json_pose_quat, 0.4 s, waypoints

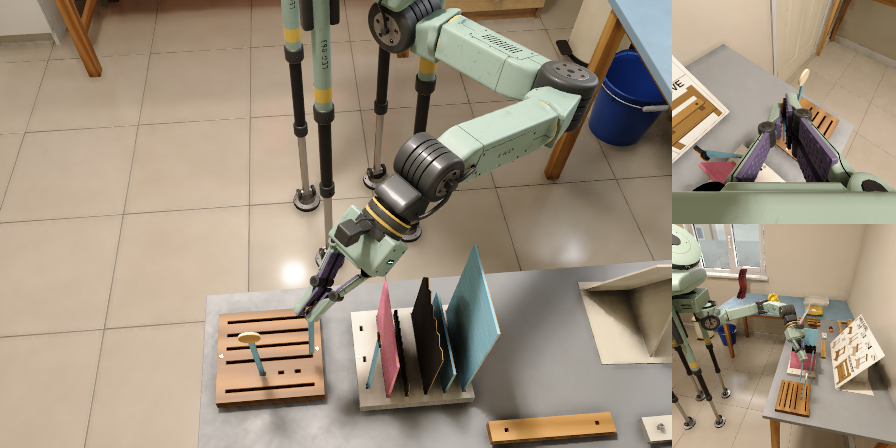R 762 -380 210, 25 -76 -60, -93 -35 5, 3. Base. Camera 1125 -472 924, -55 19 -81, 35 94 -1
{"arm": {"position": [0.762, -0.380, 0.210], "rotation": [0.272, 0.742, -0.500, 0.354], "gripper": 0.003}, "base": [0.000, 0.000, 0.000]}

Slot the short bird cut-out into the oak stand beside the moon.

{"arm": {"position": [0.764, -0.412, 0.203], "rotation": [0.326, 0.651, -0.612, 0.308], "gripper": 0.000}}
